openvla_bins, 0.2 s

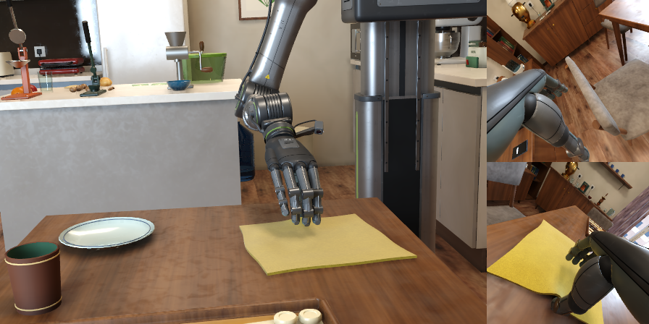R 118 102 1131, 9 100 -3, 18 -5 -98, 82, tips 18 5 148, 25 105 149, 5 105 149, -15 105 145, -33 108 129. L 756 -55 923, 5 98 21, -5 -21 98, 114, tips 18 13 147, 25 -124 148, 5 -124 149, -15 -125 145, -33 -123 122. Camera 368, -4 -98 -21

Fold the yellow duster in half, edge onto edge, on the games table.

127 126 130 124 128 127 161 128 131 128 128 124 128 128 126 128 128 125 128 129 125 129 128 128 128 128 128 128 255 128 128 128 128 128 128 128 128 128 128 128 128 128 128 128
